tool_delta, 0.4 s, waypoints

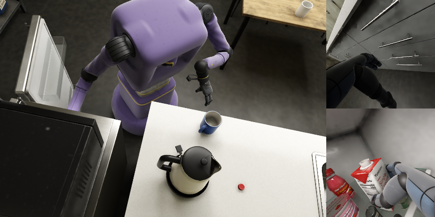R -458 1344 378, 29 42 -86, -95 0 -32, 49, tips 17 12 106, 26 77 107, 7 77 107. L 347 1193 707, 0 100 1, -57 0 82, 83, tips 17 11 104, 26 -92 107, 7 -92 107. Camera 1919, 9 88 46, 100 -10 0

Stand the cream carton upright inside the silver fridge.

R491500504500500500485t503527494i500480497m500489499 L500500500
